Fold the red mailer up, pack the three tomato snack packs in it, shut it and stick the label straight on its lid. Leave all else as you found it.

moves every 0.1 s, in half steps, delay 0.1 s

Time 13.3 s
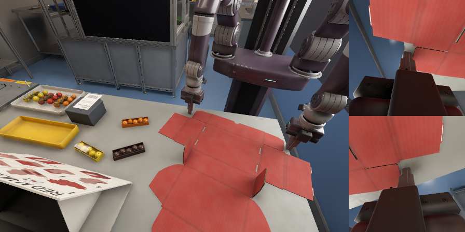C543 R520631397500600500413500549000e533506414 L615630343499600500413499549000e625507364

R502508502 L501506504
R502504502
hold
L500500500
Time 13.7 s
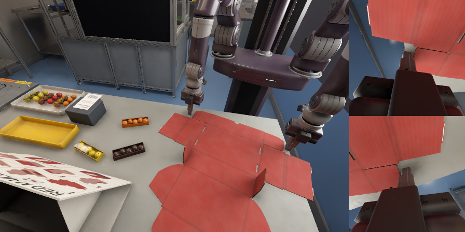C543 R520632397500600500413500549000e532507413 L615632344500600500413499549000e625508364

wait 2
R504500499 L498500502
R508500497 L495500503
R508500497 L495500505
R508500497 L495500505
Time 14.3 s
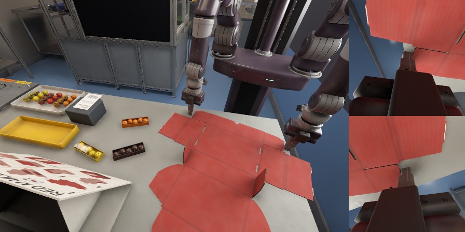C543 R521632397500600500413500549000e532507412 L615632344500600500413500549000e625508364

R511500495 L493500505
R511498495 L493498505
R506488499 L495488503
R506476499 L495474505
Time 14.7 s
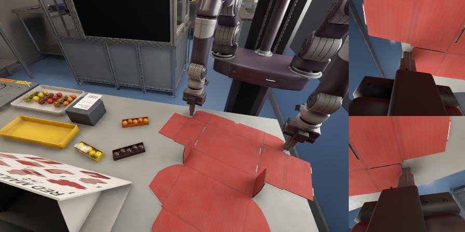C543 R523631396499600500413499549000e534507412 L614631345500600500413500549000e624508365

R513458496 L491456509
R520444491 L484444514
R530440486 L471442518
R535450483499500496500 L467452520
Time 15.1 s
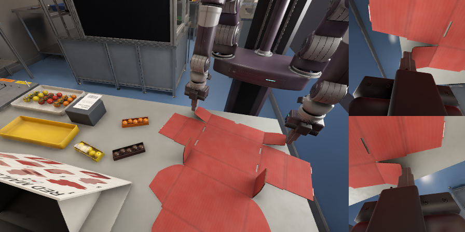C543 R525622394499600500413499549000e538501415 L612621346500600500413500549000e625501370

R508490497497500481500 L495488505512502512500
R476528515495500467500 L526526488525502522500
R463546517491500462500 L533548480529502526500
R472548512489498462500 L527550484528502528500
